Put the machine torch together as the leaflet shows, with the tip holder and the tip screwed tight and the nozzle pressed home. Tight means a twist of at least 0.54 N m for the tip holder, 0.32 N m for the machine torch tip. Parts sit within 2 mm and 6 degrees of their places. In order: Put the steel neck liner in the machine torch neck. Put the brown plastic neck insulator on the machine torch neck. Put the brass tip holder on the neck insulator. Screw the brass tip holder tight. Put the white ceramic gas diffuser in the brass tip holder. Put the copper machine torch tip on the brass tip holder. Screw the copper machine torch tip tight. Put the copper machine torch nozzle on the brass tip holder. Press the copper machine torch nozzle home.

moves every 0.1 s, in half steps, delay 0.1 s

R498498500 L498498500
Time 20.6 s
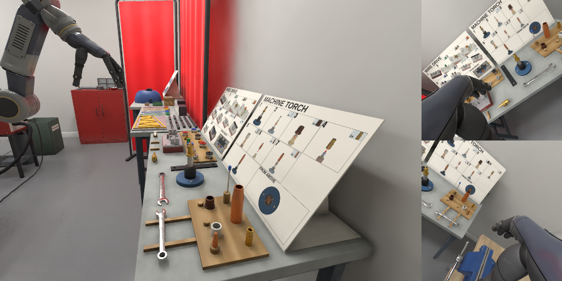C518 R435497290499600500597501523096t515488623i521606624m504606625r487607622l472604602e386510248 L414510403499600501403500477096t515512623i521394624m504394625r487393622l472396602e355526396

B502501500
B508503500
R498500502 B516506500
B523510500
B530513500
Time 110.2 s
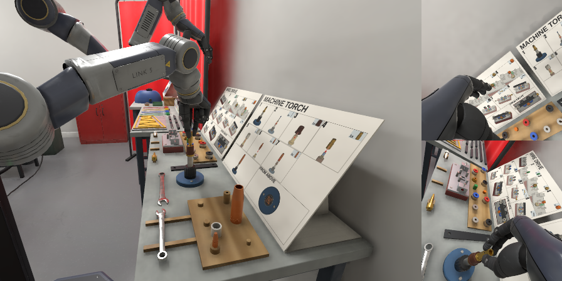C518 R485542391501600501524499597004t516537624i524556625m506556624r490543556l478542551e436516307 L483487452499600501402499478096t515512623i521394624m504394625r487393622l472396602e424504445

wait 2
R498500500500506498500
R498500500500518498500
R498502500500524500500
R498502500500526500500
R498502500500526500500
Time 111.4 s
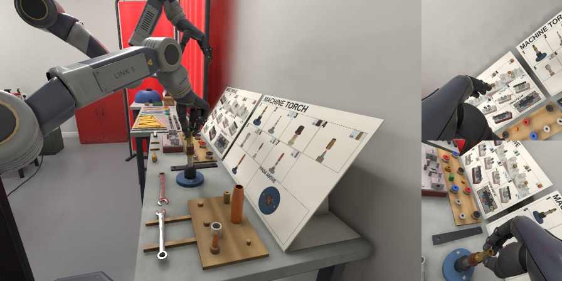C518 R485542391502600501557498582004t515537624i524556625m507556624r490543556l478542551e430521309 L482487452499600501402499478096t515512623i521394624m504394625r487393622l472396602e424504445

R500502500498526500500
R500502500500526500500
R500500500500526500500
R500502500500526500500
R500502500500526500500
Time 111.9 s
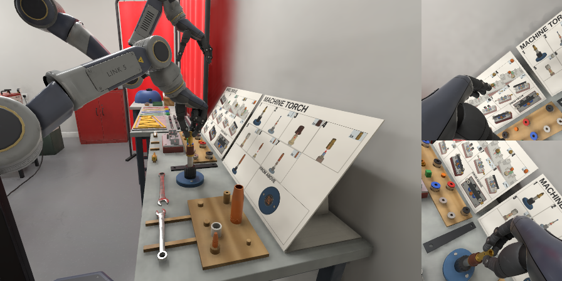C518 R485542392501600500575499566003t515537624i524555625m506555625r490543556l478542551e428523312 L482487452499600501402500478096t515512623i521394624m504394625r487393622l472396602e424504445

R500502498500526500500
R500500498498526500500
R500502500498526500500
R500502500500528500500t502514496
R498500498500528500500
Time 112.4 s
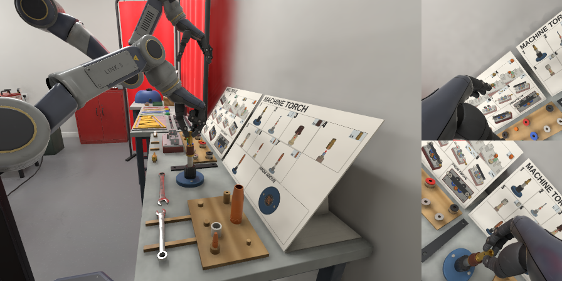C518 R485542392501600500588499548003t515537624i524555625m506555625r490543556l478542551e427524316 L482487452499600501402499478096t515512623i521394624m504394625r487393622l472396602e424504445

R500502498500526500500
R500502500500526500500
R500502498500526500500
R500502498500526500500
R500502500498526500500
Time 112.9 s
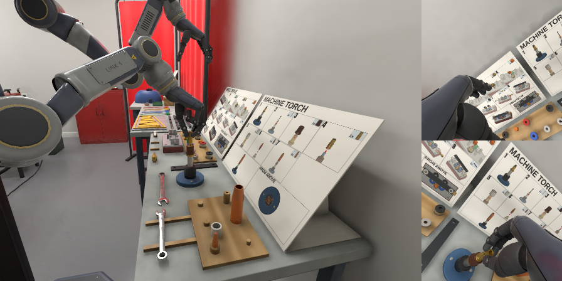C518 R485542392501600500597499524003t514537625i524555625m506555625r490543556l478542551e428524320 L482487452499600501402500478096t515512623i521394624m504394625r487393622l472396602e424504445

R500502500498526500500
R500500498500526500500
R500500498500526500500
R500502498500526500500t503514495
R500502498500526500500
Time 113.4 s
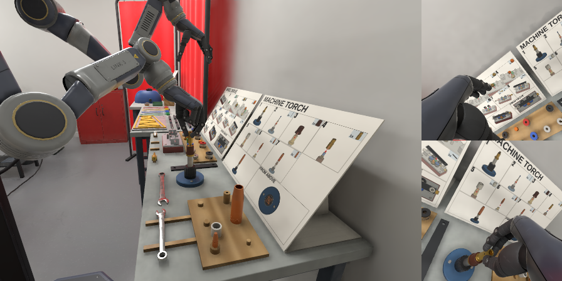C518 R485542392501600499600499497003t514537625i524555625m506555625r490543556l478542551e430523325 L483487452499600501402499478096t515512623i521394624m504394625r487393622l472396602e424504445

R500502498500526500500
R500500498500528500500
R500500498498522500500
hold
hold
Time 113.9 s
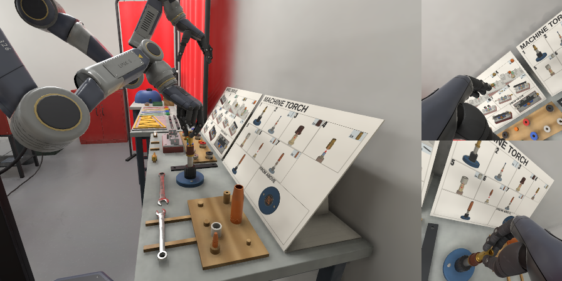C518 R485542392501600499597499475003t515537624i524555625m506555625r490543556l478542551e432521331 L482487452499600501402499478096t515512623i521394624m504394625r487393622l472396602e424504445

hold
Rt502507498i499497499m500498499
Rt500499500i500499500m500499500
Rt500499500i500501500m500502500
Rt500498500i500503500m500503500
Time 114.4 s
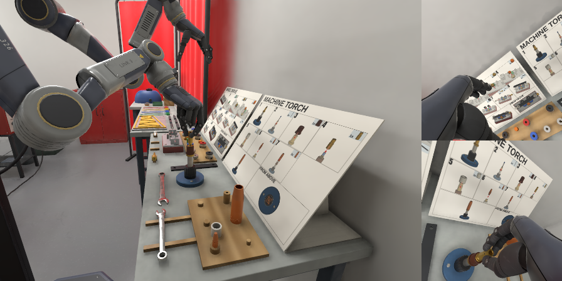C518 R485542392501600498596499473005t515536625i524556625m506556625r490543556l478542551e432521331 L483487452499600501402499478096t515512623i521394624m504394625r487393622l472396602e424504445

Rt500497500i500504500m500505500
Rt500493499i500509500m500508500r500499502l500499501
Rt500489499i500510500m500510500r500500504l501498505
Rt500492500r500499504l500499504
Rt500496500r500497504l501498504
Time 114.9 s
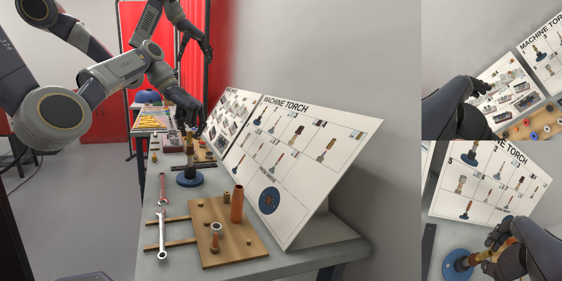C518 R485542392501600498596499473025t515526624i524566625m506566625r490542559l479540554e432521331 L483487452499600501402499478096t515512623i521394624m504394625r487393622l472396602e424504445

Rr500498504l500499504
Rm501501500r500499505l500499504
hold
hold
hold
hold
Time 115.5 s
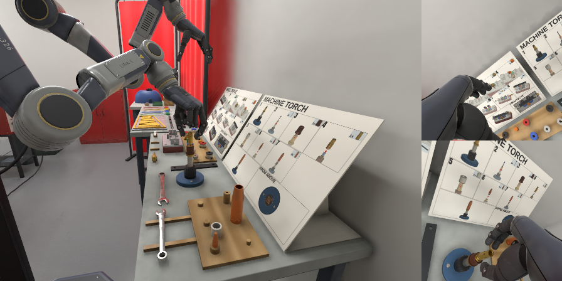C518 R485542392501600498596499473029t515524624i524568625m507569625r490540565l478539559e432521331 L483487452499600501402499478096t515512623i521394624m504394625r487393622l472396602e424504445

R498500498
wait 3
R498498498500498500500t500499500i500502500m500501500
R498498498502496500500t500498500i500503500m500502500
R498500498502494500500
R498498498500492500500t500497500i500503500m500503500
R498498498500488500500
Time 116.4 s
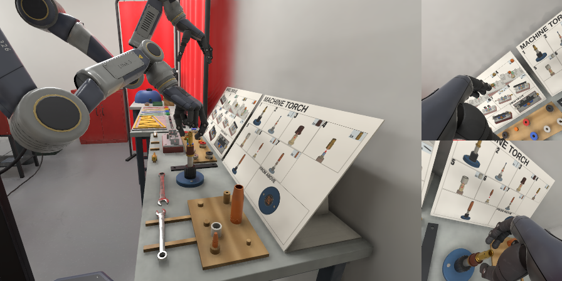C518 R485542392501600499597499477033t514523624i524571625m507571625r490540566l478539559e432521330 L483487452499600501402499478096t515512623i521394624m504394625r487393622l472396602e424504445

R498498500500484500500t501497500i500502500m500503500
R498496498500482500500
R498496498500480500500t500498500i500502500m500502500
R500496498500478500500t500498500
R498496498500474500500t500497500i500503500m500502500
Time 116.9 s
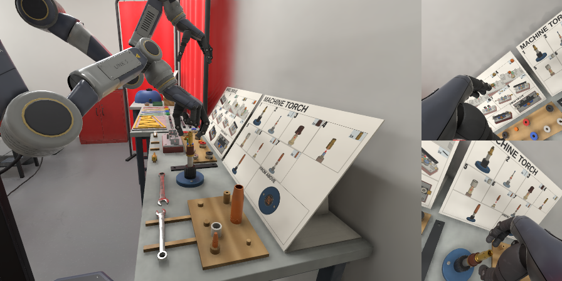C518 R485542392501600499600499493040t515519624i524574625m507575625r490540566l478539559e430522327 L483487452499600501402499478096t515512623i521394624m504394625r487393622l472396602e424504445

R498496498500474500500t500498500
R498498498500474502500t500498500i500503500m500503500
R498496498502470502500
R498496498502470500500t500497500i500502500m500503500
R498496498500470500500
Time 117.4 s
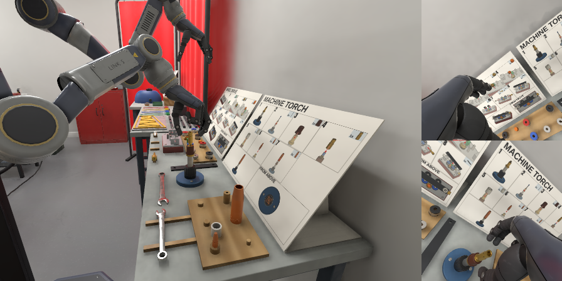C518 R485541392500600499598500520047t515517624i524578625m507578625r490540566l478539559e428524322 L483487452499600501402499478096t515512623i521394624m504394625r487393622l472396602e424504445

R496496498500468500500t500497500i500502500m500502500e502498480
R498496500502468500500
R498496500500468500500t500498500i500503500m500502500
R498496498500468502500
R498496498500470502500t500497500i500503500m499503500
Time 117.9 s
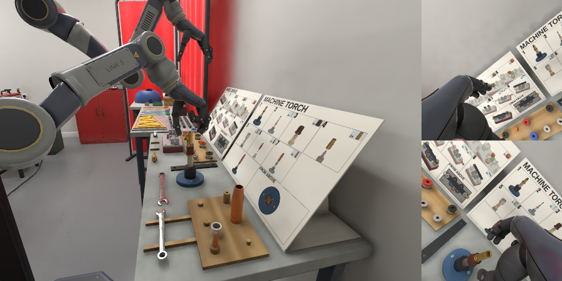C518 R485540392500600499588500548053t515513624i524581625m507581625r490540566l478539559e428524317 L483487452499600501402499478096t515512623i521394624m504394625r487393622l472396602e424504445

R500496498502470500500
R500496498502470500500t500497500i500502500m500502500
R500496498500472500500
R498496500500472500500t500498500i500502500m500502500
R498496500500472502500m500502500
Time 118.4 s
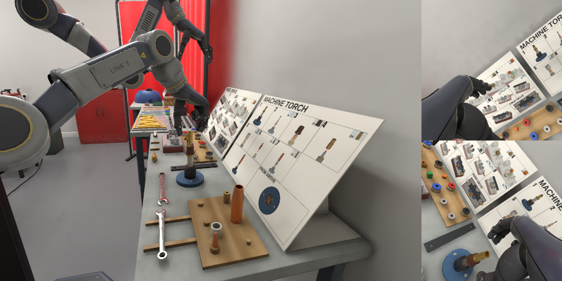C518 R485539392500600499571500571059t515510624i524584625m506584625r490540566l478539559e429523314 L483487452499600501402499478096t515512623i521394624m504394625r487393622l472396602e424504445

R498496498500474502500t500497500i500503500m500503500
R498498498500478500500
R498498498500480500500t500497500i500503500m500503500
R498496498500482500500
R498496498502484500500t500498500i500502500m500502500e513488490
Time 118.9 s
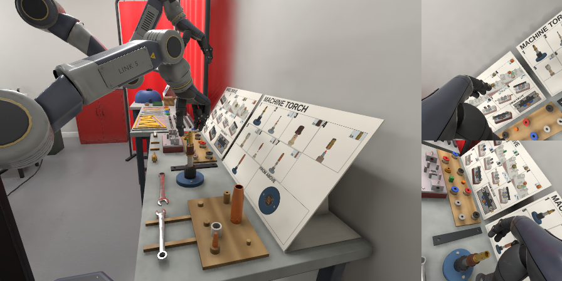C518 R485539392499600499553501585067t515506624i524588625m506588625r490540566l478539559e431521312 L483487452499600501402499478096t515512623i521394624m504394625r487393622l472396602e424504445

R496498500500486500500
R498498500500488500500t501497500i500502500m500502500
Rm500502500
R498498498500496500500
hold
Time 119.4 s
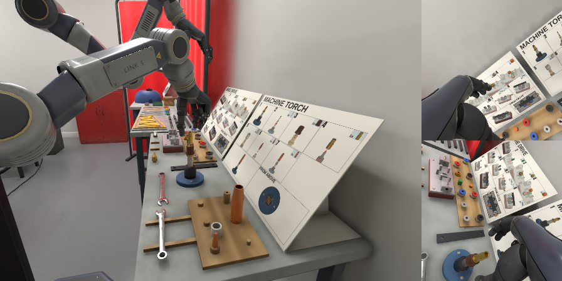C518 R485538392499600500544501590072t515503624i524590625m506590625r490540566l478539559e433519310 L483487452499600501402499478096t515512623i521394624m504394625r487393622l472396602e424504445

R498500498
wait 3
Rt500498500i499503500m499495499
Rt500494500i496508500m499478491
Rt500489500i494512500m499458470
Rt500488499i493511498m500462456
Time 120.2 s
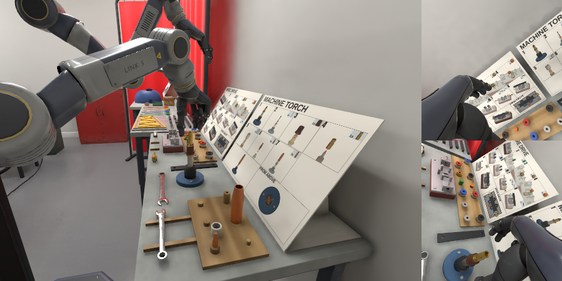C518 R485539392499600499543501590072t515500624i523594625m506582623r490540566l478539559e433518310 L483487452499600501402499478096t515512623i521394624m504394625r487393622l472396602e424504445

Rt500491498i495507498m501479465
Rt500496499i497503499
Rm501498493
Rm500500495
Rt500503501i500497501
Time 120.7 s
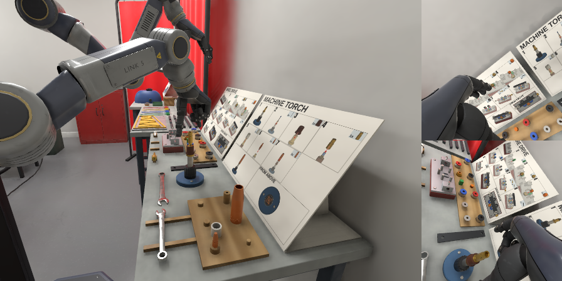C518 R485539392499600499543501590072t515488623i515606624m506543578r490540566l478539559e433518310 L483487452499600501402499478096t515512623i521394624m504394625r487393622l472396602e424504445

hold
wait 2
Rt500503501i500497501
Rt500505501i500493502
R498500498t500503501i500495501
R498502498t500507502i500493502
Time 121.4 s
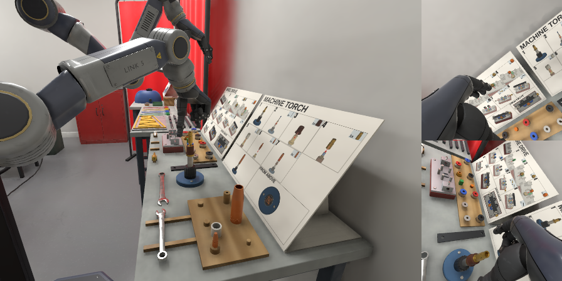C518 R485539392499600499543501590064t515493625i515600626m506544574r490540566l478539559e433518310 L483487452499600501402499478096t515512623i521394624m504394625r487393622l472396602e424504445

Rt500519502i500482502m500500497r500500497l501501498
R498502500t500501499i500499499m501500500r500500501l501500501
R498504500t500496498m500500501r500500501
R498504500t500493498i500508498
R498504500t500501499i500499499
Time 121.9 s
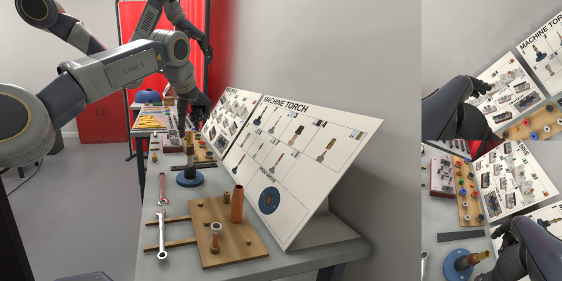C518 R485540392499600499543501590052t515501625i515592626m506544574r490540566l479539559e433519310 L483487452499600501402499478096t515512623i521394624m504394625r487393622l472396602e424504445

R498504500t500504500i500496500
R498504498t500504500i500496500
R496504498t500505500i500496500
R496504500i500496500
R498504500t500504500i500496500
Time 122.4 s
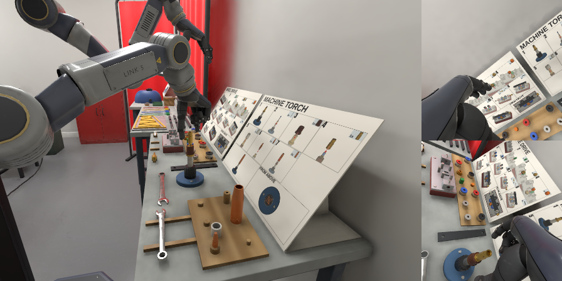C518 R485541391499600499543501590048t516504625i515589626m506544574r490540566l479539560e432519310 L483487452499600501402499478096t515512623i521394624m504394625r487393622l472396602e424504445

R498504500t500504500i500495500
R498504498t500504500
R496506498t500504500i500495500
R498506500t500504500i500495500
R498504500i500495500
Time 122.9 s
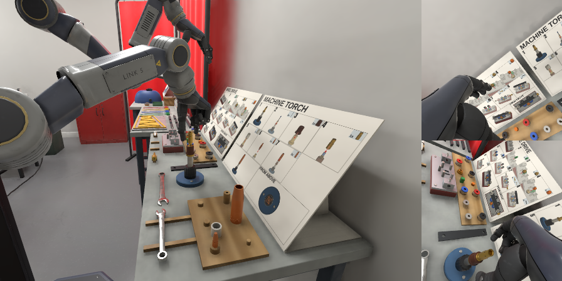C518 R485542392499600499543501590039t516509625i515583626m506544574r490540566l479539560e431520310 L483487452499600501402499478096t515512623i521394624m504394625r487393622l472396602e424504445

R498502500t500503500i500495500
R498502500t500507500i500495500
R498504498t500504500i500496500
R498504498t500507500i500495500
R498502498t500504500i500496500
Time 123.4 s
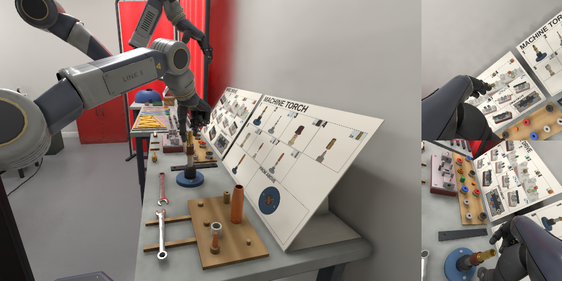C518 R485544392499600499543501590028t516517625i515575626m506544574r490540566l479539560e431520310 L483487452499600501402499478096t515512623i521394624m504394625r487393622l472396602e424504445

R496502498t499504500
Rt499504500i499495500
R498500500t499505500
R500500500t500505500
Rt501509498i501491498m500500499r500500499l500501499
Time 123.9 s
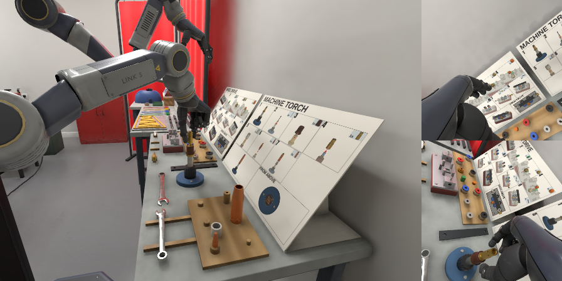C518 R485545392499600499543501590018t515523625i515568626m506544574r490540566l479539560e430521310 L483487452499600501402499478096t515512623i521394624m504394625r487393622l472396602e424504445

Rt500502500i500499500m500499500r499500500
Rt500502500i500499500m500500501r499500500
Rt500504499i500496499m501500500r500500499
Rt500501500i500499500m500501500r501500500l500499501
Rt501506499i501494499m500500499l500499500
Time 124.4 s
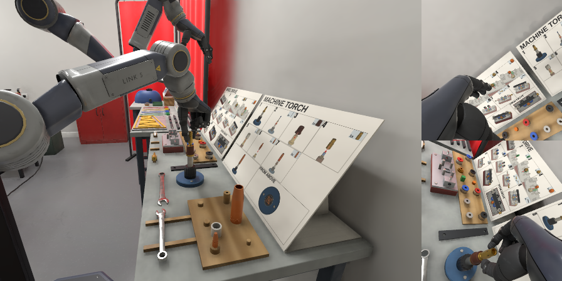C518 R485545392499600499543501590007t515530624i515562625m507543574r490540565l479540559e431521310 L483487452499600501402499478096t515512623i521394624m504394625r487393622l472396602e424504445

Rt500498501i500503501m499500500r500500501
hold
Rm500500501
Rt500503500i500496500
Rt500505500
Rt500505500i500495500
Rt499504500i500495500
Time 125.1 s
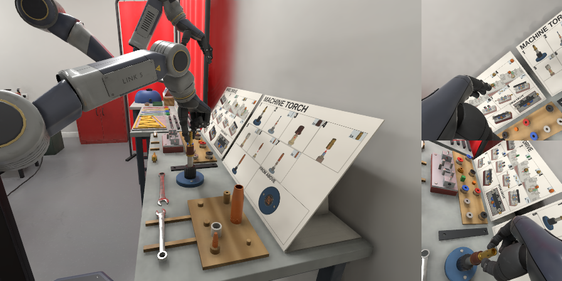C518 R485545392499600499543501590005t515532624i516561626m506544575r490540566l479539559e431521310 L483487452499600501402499478096t515512623i521394624m504394625r487393622l472396602e424504445

Rt500504500i500499500
Rt500503499i501496499m500500499
Rt501507497i501492497m500500497r500500497l500501498
Rt501508497i502490497l501501497
Rt501509498m500500497r500500497
Rm500500497r500500497l501501498
Ri501491497m500500497r500500497l500500498
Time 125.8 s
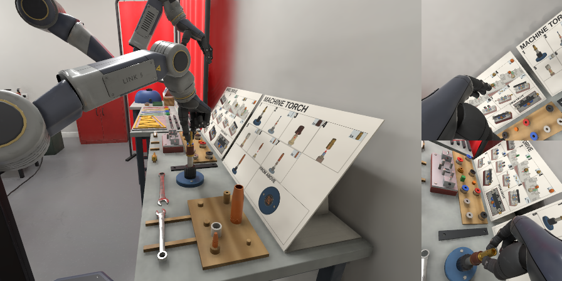C518 R485545392499600499543501590001t515535624i516558626m506544571r490540563l479540556e431521310 L483487452499600501402499478096t515512623i521394624m504394625r487393622l472396602e424504445

Rm500500497r500500497l500500498
hold
Rt501508497m500500497r500501497l500501498
hold
Rm500500497r500501498l500501498
hold
Rm500500497r499501498l500501498
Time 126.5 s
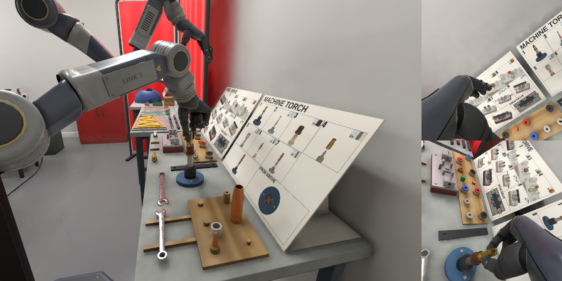C518 R485545392499600499543501590001t515535624i516559626m506544566r490541558l478541552e431521310 L483487452499600501402499478096t515512623i521394624m504394625r487393622l472396602e424504445

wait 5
Rt501504499i501496499m500500501r500500501l500500501
Rt500496500i500504500m500500502r500499502
Rt498495500i501505500m500500503r500499503l500499502
Rt495497500i505503500m500500503l501499502
Rt491501500i509499500r500500502
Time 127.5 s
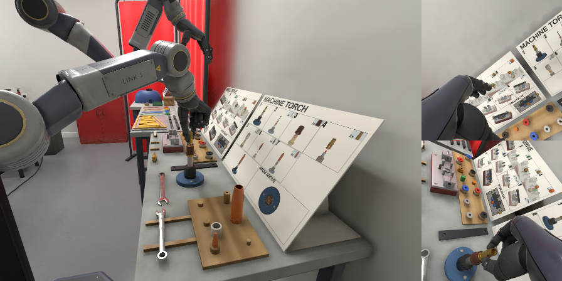C518 R485545392499600499543501590006t515532624i516562626m507544565r490541558l478542552e431521310 L483487452499600501402499478096t515512623i521394624m504394625r487393622l472396602e424504445

Rt490505500i510495500m500500502l501500501
Rt493507500i506494500r500500502l500500501
Rt499507500i500493499m500500502l500500501
Rt506509499i496491498l500500501
Rt508509498i495490497
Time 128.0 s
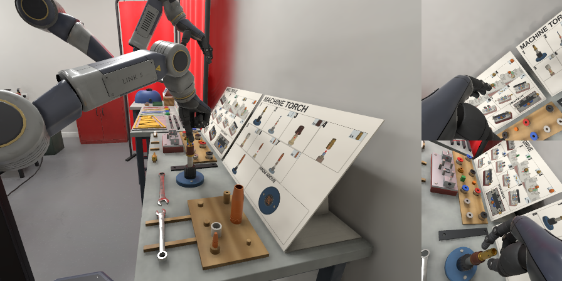C518 R485545392499600499543501590000t504536624i527558626m507544568r490541560l478541554e431521310 L483487452499600501402499478096t515512623i521394624m504394625r487393622l472396602e424504445

Rt508505499i496494498r500500501
Rt508505499
Rt508505499i497494498l501500501
Rt509506498i497494497m500500501
Ri496493497
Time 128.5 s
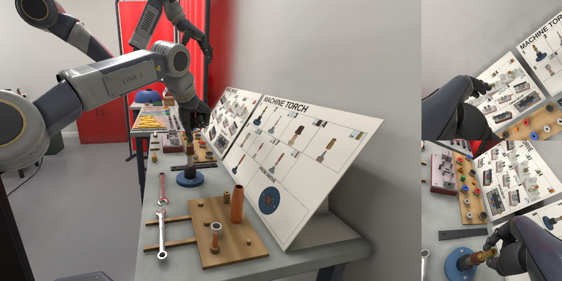C518 R485545392499600499543501590000t508538624i523556626m507544569r490541562l478541555e431521310 L483487452499600501402499478096t515512623i521394624m504394625r487393622l472396602e424504445

Rt509508497
Ri497491497
Rt508509497i498491497
Rt507510497
Rt503499500i498501500
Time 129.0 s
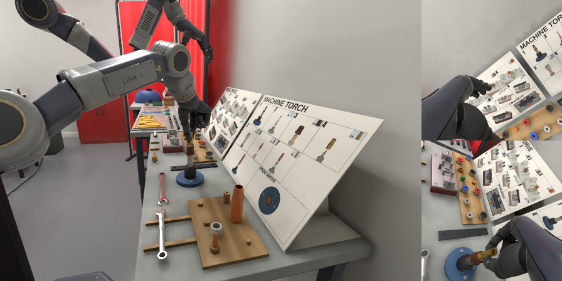C518 R485545392499600499543501590001t513535624i517558626m506544570r490541562l479541556e431521310 L483487452499600501402499478096t515512623i521394624m504394625r487393622l472396602e424504445

Rt502496500i499504500
Rt501495500i499504500
Rt497497499i503503499
Rt492500500i508500500
Rt488504500i510497500
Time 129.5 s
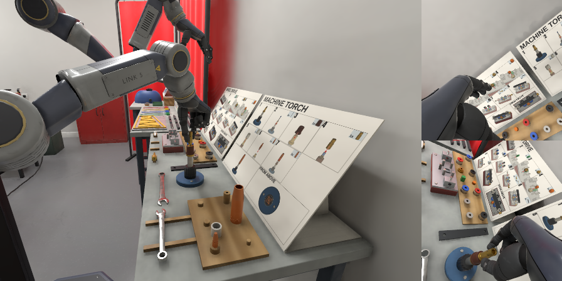C518 R485545392499600499543501590007t516531625i516562626m507544570r490541562l479541556e431521310 L483487452499600501402499478096t515512623i521394624m504394625r487393622l472396602e424504445

Rt490506500i509495500
Rt496507499i503493499
Rt504509499i498492498
Rt508510499i495490498
Rt509506500i496493499
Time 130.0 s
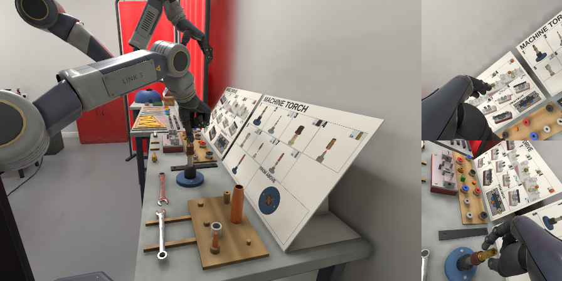C518 R485545392499600499543501590000t505539624i526555625m507544570r490541562l479541556e431521310 L483487452499600501402499478096t515512623i521394624m504394625r487393622l472396602e424504445

hold
Rt508505499i497494498
Rt508506498i496494497
Rt509506497
Rt509507497i496493496
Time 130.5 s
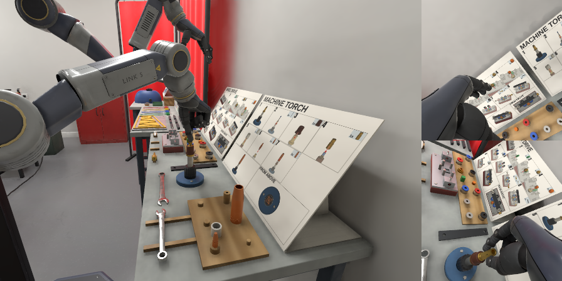C518 R485545392499600500543501590000t508538625i523556626m507544570r490541562l479541556e431520310 L483487452499600501402499478096t515512623i521394624m504394625r487393622l472396602e424504445

Rt509508497
Rt508509497i497491497
Rt507510497
Rt503500500i498500500
Rt502497500i499503500
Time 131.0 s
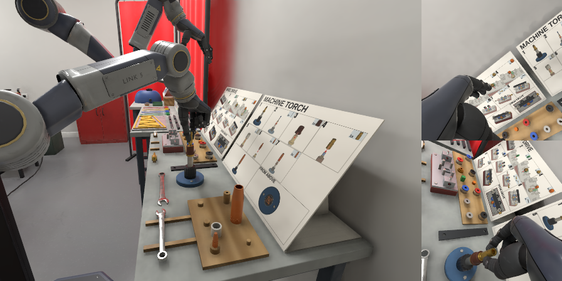C518 R485545392499600499543501590001t514535624i516559626m507544570r490541562l479541556e431521310 L483487452499600501402499478096t515512623i521394624m504394625r487393622l472396602e424504445

Rt501495500i499504500
Rt499497499i501503499
Rt494499500i506501500
Rt490503500i510498500
Rt489505500i510495500
